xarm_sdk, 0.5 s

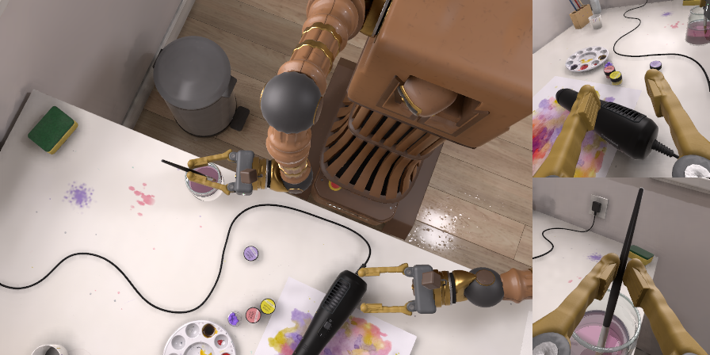R 441 -396 882, 35 -94 4, -94 -35 0, 7. L 529 13 902, 40 -88 -24, -90 -43 5, 50. Camera 575 -179 1910, -17 -7 -98, -39 92 0
right.set_servo_cartesian([441.2, -395.8, 881.7, -0.4, -87.8, 110.6])
right.set_gripper_position(60)
left.set_servo_cartesian([529.2, 13.4, 901.8, 167.7, -76.0, -52.9])
left.set_gripper_position(425)

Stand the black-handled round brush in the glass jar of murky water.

right.set_servo_cartesian([439.7, -392.9, 860.5, -3.0, -88.0, 113.3])
right.set_gripper_position(57)
left.set_servo_cartesian([529.1, 13.5, 901.7, 167.5, -76.0, -52.7])
